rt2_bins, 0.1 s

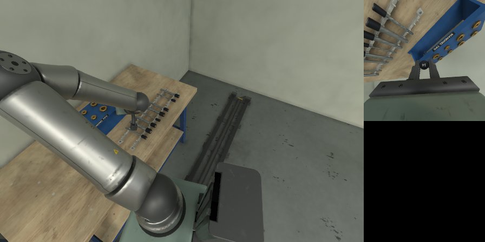R 347 -354 210, 63 -26 -73, 69 61 38, 21. Base. Camera -50 78 824, 14 -58 -80, -97 -24 0

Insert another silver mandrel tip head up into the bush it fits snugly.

0 133 124 135 138 131 119 255 128 128 128
